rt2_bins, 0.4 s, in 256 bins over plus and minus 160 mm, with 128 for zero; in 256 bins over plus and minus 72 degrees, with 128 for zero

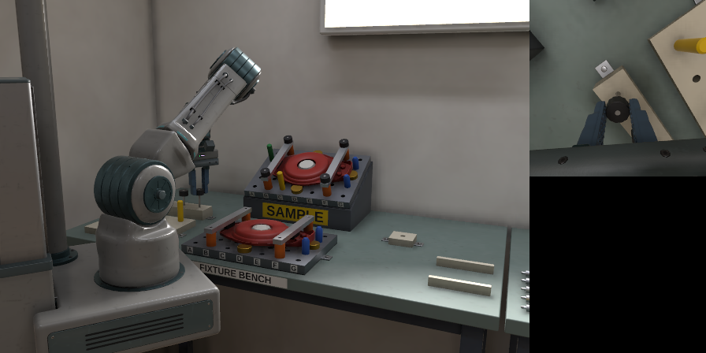R 357 510 83, 0 0 -100, -99 -14 0, 27. Base. Camera -140 -925 455, 44 87 -22, 90 -45 0

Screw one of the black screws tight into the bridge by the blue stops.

0 131 123 166 128 129 132 255 128 128 128
